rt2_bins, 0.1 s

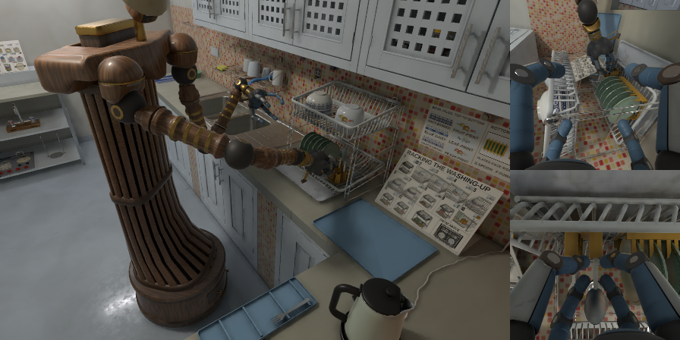R 847 243 118, 59 64 -49, -29 74 61, 30, tips 0 -25 179, 24 0 179, 0 25 179, -25 0 179. L 498 411 322, 78 -55 -32, -61 -52 -59, 130, tips 0 75 179, 74 0 179, 0 -75 179, -74 0 179. Base. Camera 799 -1179 980, -20 82 -54, 97 24 0

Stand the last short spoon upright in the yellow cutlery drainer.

0 128 128 128 128 128 128 220 128 130 128 125 128 128 128 126 128 130 128 128 128 128 128 128 128 128 85 128 128 128 128 128 128 128 128 128 128 128 128 128 128 128
